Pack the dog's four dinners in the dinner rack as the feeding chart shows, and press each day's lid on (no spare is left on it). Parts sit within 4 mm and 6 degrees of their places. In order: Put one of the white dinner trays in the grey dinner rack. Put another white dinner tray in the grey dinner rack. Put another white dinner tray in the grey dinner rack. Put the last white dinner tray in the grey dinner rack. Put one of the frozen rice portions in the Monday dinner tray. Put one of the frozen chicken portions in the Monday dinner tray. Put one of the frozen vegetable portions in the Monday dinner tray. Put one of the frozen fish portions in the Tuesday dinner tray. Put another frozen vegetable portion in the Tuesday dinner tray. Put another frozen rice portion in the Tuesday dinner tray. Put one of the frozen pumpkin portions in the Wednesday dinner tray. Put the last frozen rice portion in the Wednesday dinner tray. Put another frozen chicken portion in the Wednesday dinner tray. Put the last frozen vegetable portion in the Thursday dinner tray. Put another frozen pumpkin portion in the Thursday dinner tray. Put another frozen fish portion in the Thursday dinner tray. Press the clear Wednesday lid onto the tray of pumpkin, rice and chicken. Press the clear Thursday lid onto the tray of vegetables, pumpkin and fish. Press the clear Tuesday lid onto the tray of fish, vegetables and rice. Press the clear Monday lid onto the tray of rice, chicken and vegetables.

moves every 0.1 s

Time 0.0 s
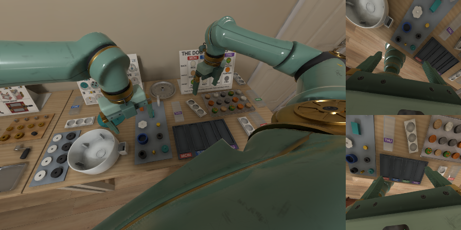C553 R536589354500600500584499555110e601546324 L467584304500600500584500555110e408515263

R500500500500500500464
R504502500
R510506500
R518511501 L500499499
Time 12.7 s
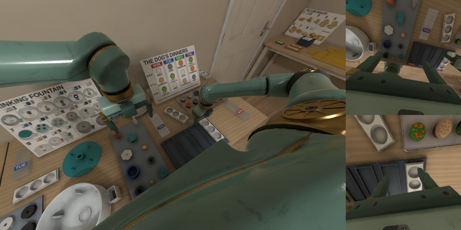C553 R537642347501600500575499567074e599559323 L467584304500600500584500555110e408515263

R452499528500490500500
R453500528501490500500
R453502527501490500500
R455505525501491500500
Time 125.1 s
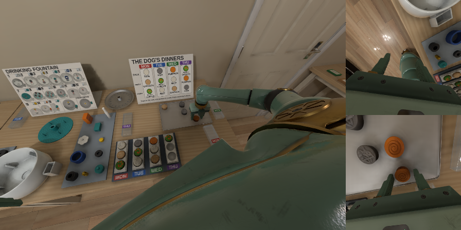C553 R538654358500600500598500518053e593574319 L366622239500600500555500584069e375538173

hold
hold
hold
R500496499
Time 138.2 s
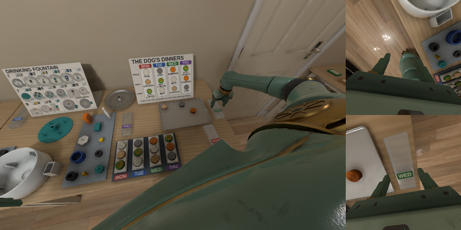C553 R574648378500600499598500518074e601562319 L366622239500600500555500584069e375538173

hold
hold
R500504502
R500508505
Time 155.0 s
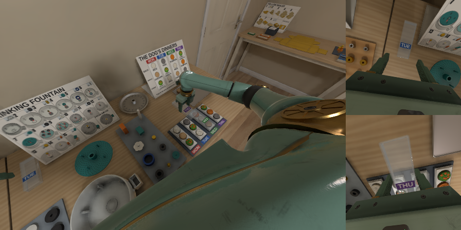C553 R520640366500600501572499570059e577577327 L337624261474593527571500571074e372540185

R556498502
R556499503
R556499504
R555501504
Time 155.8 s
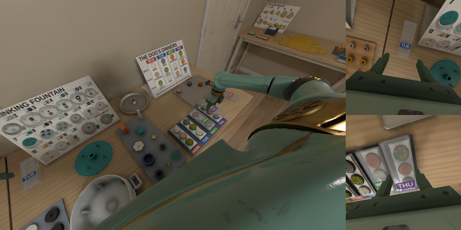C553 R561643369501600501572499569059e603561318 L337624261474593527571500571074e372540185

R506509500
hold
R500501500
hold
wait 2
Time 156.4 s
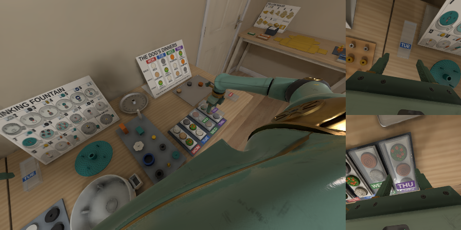C553 R562645369501600501572499569059e603562317 L337624261473593527571500571074e372540185

R500502500
R501504500500500501500
R501505500
R501505500
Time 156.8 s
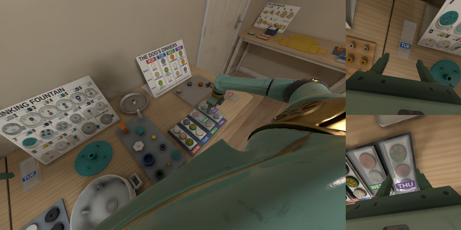C553 R562647369500600501572500569059e603563317 L337624261473593527571500571074e372540185

R500505500
R500505500
R500505500
R500506499
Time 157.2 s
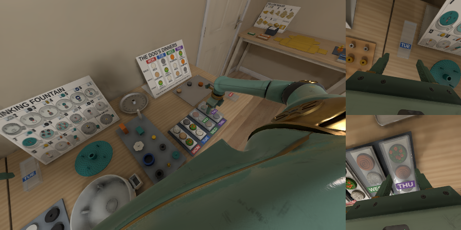C553 R562649369500600501572500569059e602564317 L337624261473593527571500571074e372540185

R500505499
R500505499
R501505500
R501504500
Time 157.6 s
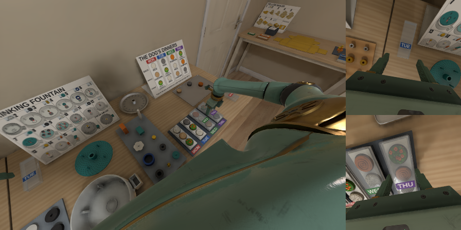C553 R562651369500600500572500569059e602566317 L337624261474593527571500571074e372540186

hold
hold
R501501499
R501500499500500500515
R501500499500500500511
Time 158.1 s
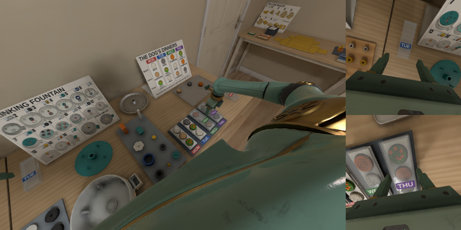C553 R562651369500600500572500569074e601566317 L337624261474593527571500571074e372540185

hold
R500499500
R500497500 L499500501
R500490500 L496500506
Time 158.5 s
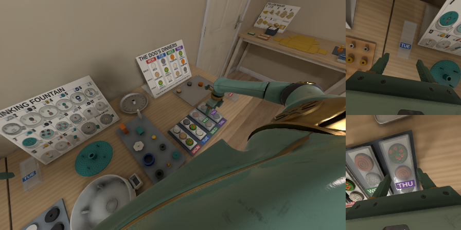C553 R562650369500600500572500569070e602565317 L337624262473593527571500571074e372540186

R500481499 L491501512
R498469498 L484506520
R496458497 L480515525500501500500
R489453492 L482528523
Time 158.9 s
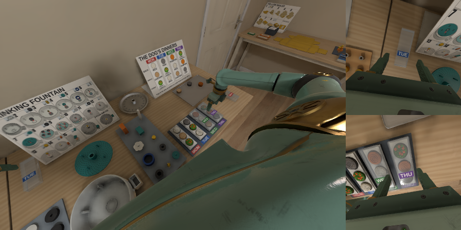C553 R561638368500600501572499569070e605558317 L331628269474593527571500570074e371542196

R481454486 L486537517
R475464481 L492538508
R474476478 L497532503500501501500
R478487481 L500523500
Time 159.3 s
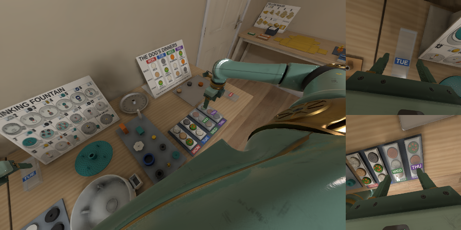C553 R552623361500600501572499569070e607551317 L327643274474593526572500569074e373552208

R484494486 L501514499
R491498492 L501507500
L500502500
hold
hold
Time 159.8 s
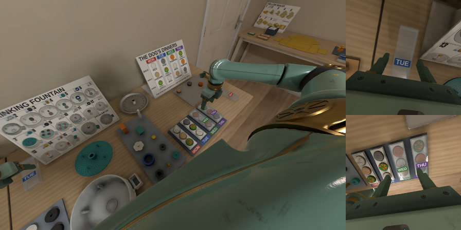C553 R547621357500600500572499569070e606552318 L327647274474593527572500569074e373554209

hold
hold
L500508499
L500517499
L500519500
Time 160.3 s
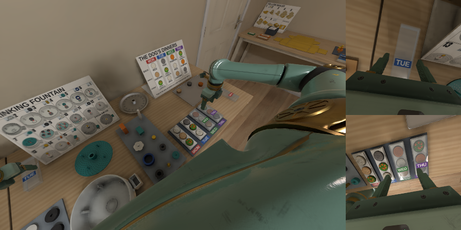C553 R547621357500600500572500569070e606552318 L327651274474593527572500569074e374557211

L499515500
L500509500
L500505499
L500502500
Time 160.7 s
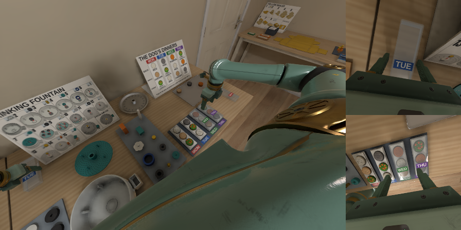C553 R547621357500600500572500569070e606552318 L327655274474593527572500569074e375560213

hold
hold
L500500499500500500474
hold
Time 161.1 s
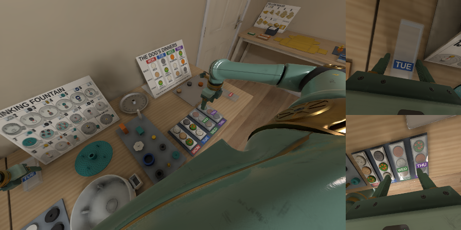C553 R547621357500600500572500569070e606552318 L327656274474593527572500569069e375561213

hold
hold
L500498500
L500492500
L501483500
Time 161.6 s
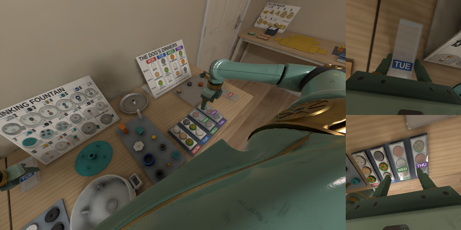C553 R547621357500600500572500569070e606552318 L327653274474593527572501569058e375560212

L501471500
L503461501
L508453502
L516450504
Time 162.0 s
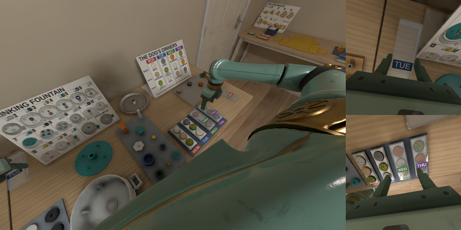C553 R547621357500600500572500569070e606552318 L329636275473593527572501569058e372549206

L530458506
L542469508
L551482510500499499500e499485496
L556492512
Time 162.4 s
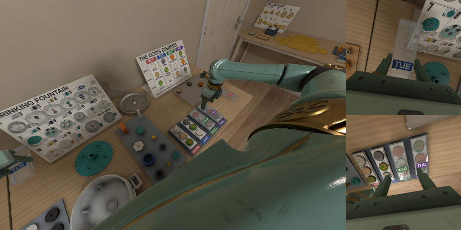C553 R547621357500600500572500569070e606552318 L344625278473593527571500570058e371540200

L557498512
L556500511
L556500511
L556499512
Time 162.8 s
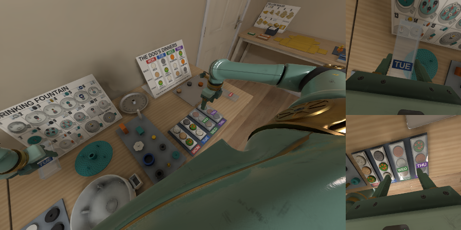C553 R547621357500600500572499569070e606552318 L371625284474593527571500570058e371539205

L556499512
L556500511
L555500510
L554500510
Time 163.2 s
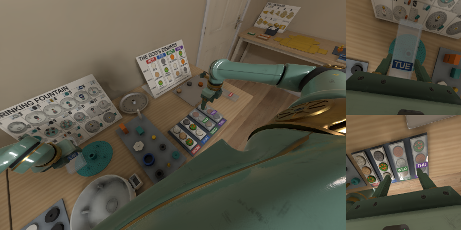C553 R547621357500600500572499569070e606552318 L392625288474593527571500570058e373540218

L554500511
L555500512
L556499511
L557497511
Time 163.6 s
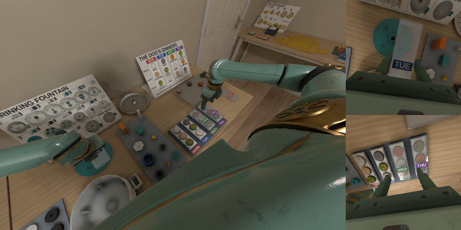C553 R547621357500600500572499569070e606552318 L416625293474593526571500570058e380543236

L556498511
L555500511
L555500511
L556500511e543498541
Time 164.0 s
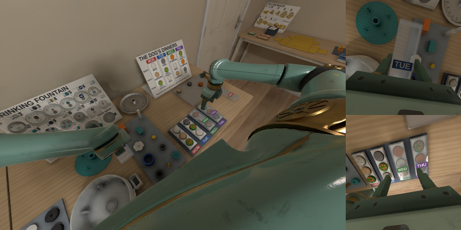C553 R547621357500600500572499569070e606552318 L440624298474593526571500570058e394545254

L556500511e546497538
L554499511e546501531
L548499510e543498525
L540499509e540496520
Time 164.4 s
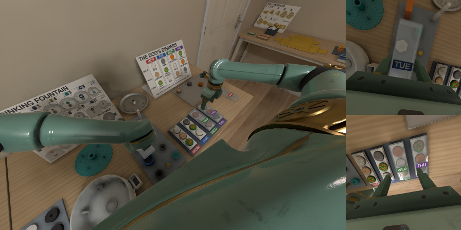C553 R547621357500600500572500569070e606552318 L464624303473593526571500570058e414544269

L529499506
L518499504
L508500501
L502500500500499500500
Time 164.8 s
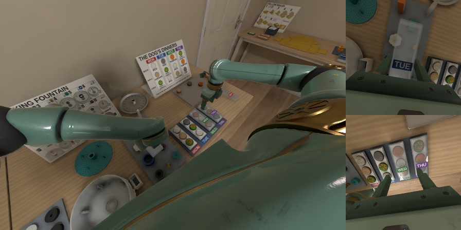C553 R547621357500600500572500569070e606552318 L471624305474593526571500570058e422544273

hold
hold
hold
B500497500
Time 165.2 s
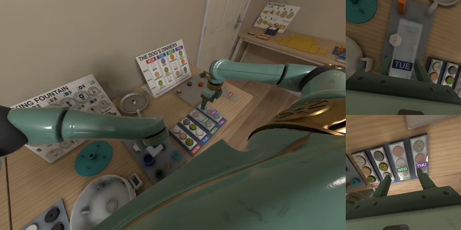C553 R547621357500600500572500569070e606552318 L471624305474593526571500571058e422544273

B499491500
B499485499
B499479499
B498474499
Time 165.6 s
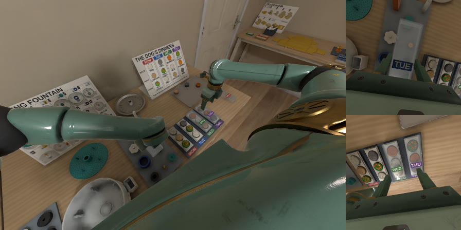C553 R547621357500600500572499569070e605552317 L471624305474593526571500571058e421544272

B497469499
B497465498
B497461498
B497458498
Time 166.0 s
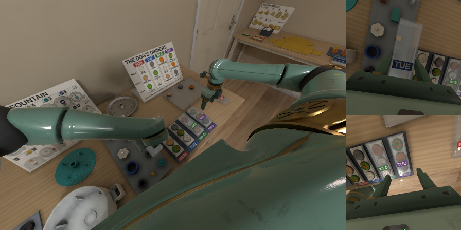C553 R547621357500600500572499569070e606552318 L471624305474593526571500571058e422544273

B497456498
B497454498
B497454498
B497456498
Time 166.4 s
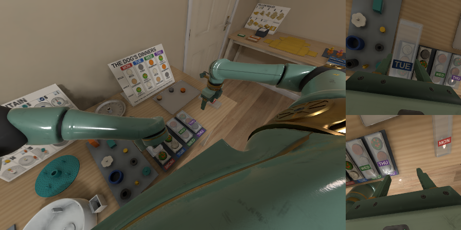C553 R547621357500600500572500569070e604552317 L471624305473593526571500571058e420544271

B497457498
B497459499
B497463499
B497468498
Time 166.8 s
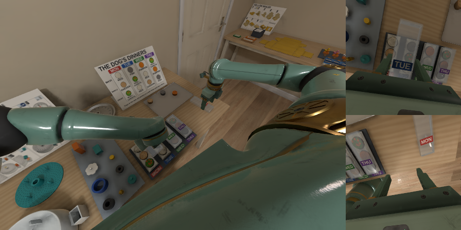C553 R547621357500600500572500569070e604552317 L471624305473593526571500571058e420544271

B498472499
B498477499
B499483499
B499490499
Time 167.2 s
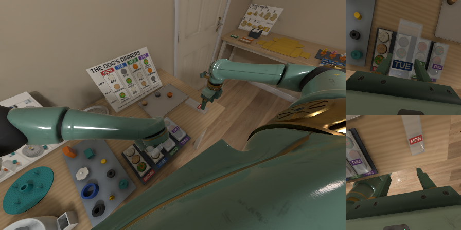C553 R547621357500600500572500569070e606552318 L471624305473593526571500571058e422544272

hold
hold
hold
hold
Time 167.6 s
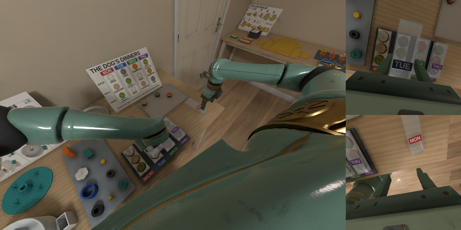C553 R547621357500600500572499569070e606552318 L471624305474593526571500571058e422544273

hold
hold
hold
R499503506500499500505 L499507499
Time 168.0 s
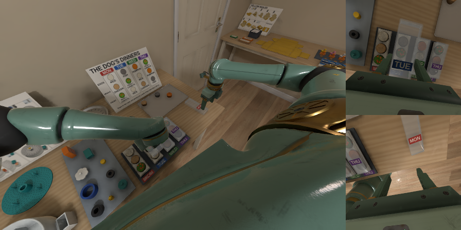C553 R547621357500600500572500569070e606552318 L471624305474593526571500571058e422544273

R498508513 L499515500
R496514522500499500500 L498525500
R494517529500498500500 L497531499
R493521536501497500500 L497532499
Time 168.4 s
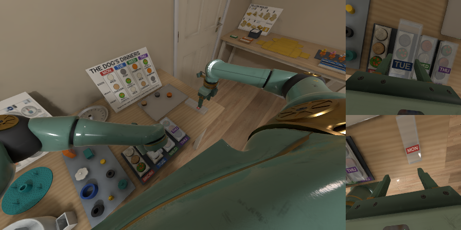C553 R545628368500600500570500571075e600560321 L470636305473593526571501571058e423550272

R492524540501496500500 L498528499501501500500
R492528539501496499500 L499520498
R493529535501497499500 L500513499
R495528525501498500500 L500506499
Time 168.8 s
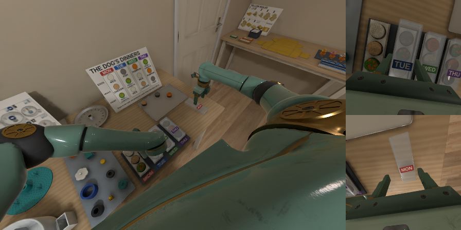C553 R542640383500600499567501574075e585572326 L470644305473593527571500570058e425557271

R498526514502498500500
R500519506 L500499499
R501512502
R501506500
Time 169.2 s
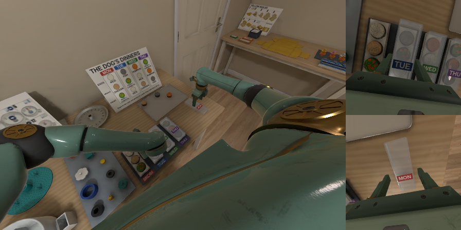C553 R541647386500600500566500576075e579576327 L470644305474593527571500570058e425557271

hold
hold
hold
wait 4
L500501500
